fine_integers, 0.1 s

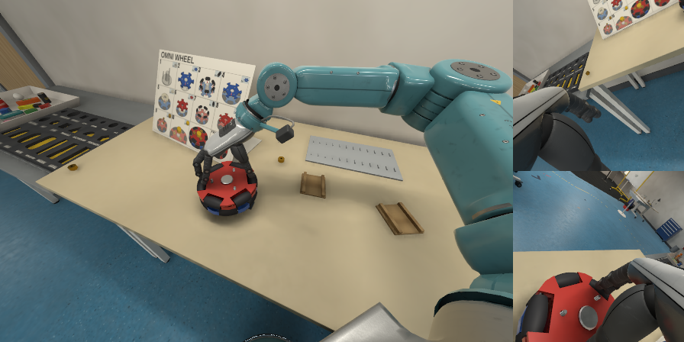R 493 -75 90, -3 3 -100, 25 97 2, 96, tips 16 -11 123, 24 100 126, 6 105 126. L 314 440 173, 0 0 -100, -99 17 0, 96, tips 15 13 123, 24 -101 126, 6 -106 125. Base. Head -23 44. Camera 202 -31 383, 66 -27 -70, -38 -92 0
49289,-7537,8973,-3866,-30874,-431,9600,1562,-1098,12345,2388,10026,12603,607,10530,12569,31357,43985,17308,20230,-24020,-31,9600,1527,1268,12284,2354,-10136,12570,608,-10629,12520,0,0,0,-3935,7733

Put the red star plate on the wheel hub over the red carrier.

49302,-7534,9597,-3860,-30873,-441,9600,1566,-1240,12304,2389,10535,12500,603,10524,12562,31351,43982,17311,20229,-24022,-32,9600,1532,1276,12313,2384,-10551,12409,602,-10586,12509,1,7,1,-3907,7734
